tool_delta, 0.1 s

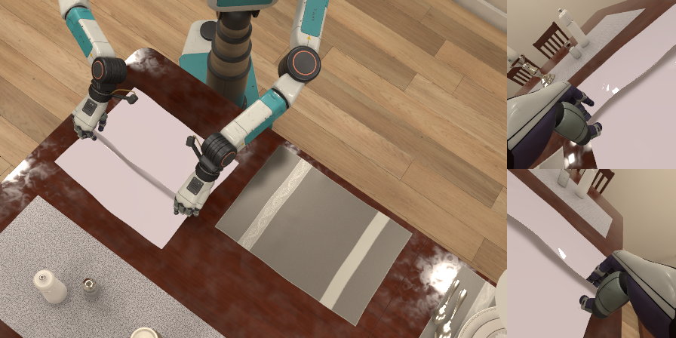R -275 1542 775, 0 100 0, -59 0 -80, 19, tips 15 26 122, 21 59 122, 4 61 123, -13 60 119, -28 63 108. L -1 1539 572, 0 100 0, 60 0 80, 24, tips 15 -33 122, 21 -87 123, 4 -59 123, -12 -59 119, -28 -62 108. Camera 1557, 11 91 40, 99 -12 0

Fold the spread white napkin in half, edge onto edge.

R499500502500500500493t500506500i500500500m500495500r500495500l500496500 L500500500500500500495t500496500i500497500m500505500r500505500l500505500
